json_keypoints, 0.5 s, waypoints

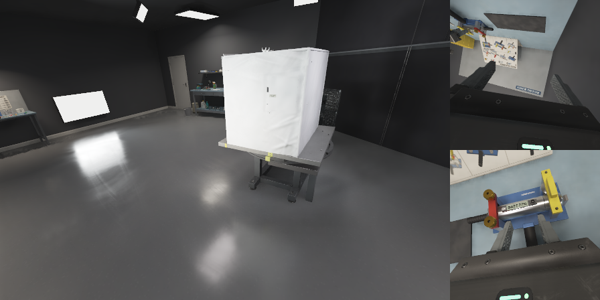R 570 -51 91, 70 -15 -70, -21 -98 0, 50. L 395 531 271, 77 -44 -45, 50 87 0, 110. Base. Camera -403 8 746, -83 -37 -41, -38 92 -6
{"right": {"points": [485.5, -32.3, 174.6, 577.1, -16.7, 91.0, 562.4, -84.9, 91.4]}, "left": {"points": [301.8, 584.1, 325.1, 426.9, 586.9, 270.7, 362.2, 474.4, 270.9]}, "base": [0.0, 0.0, 0.000]}

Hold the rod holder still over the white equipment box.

{"right": {"points": [495.8, -37.1, 110.5, 587.5, -21.4, 27.0, 572.8, -89.7, 27.3]}, "left": {"points": [302.3, 583.7, 325.3, 427.3, 586.6, 270.8, 362.6, 474.1, 270.9]}, "base": [-0.2, 0.0, 0.000]}
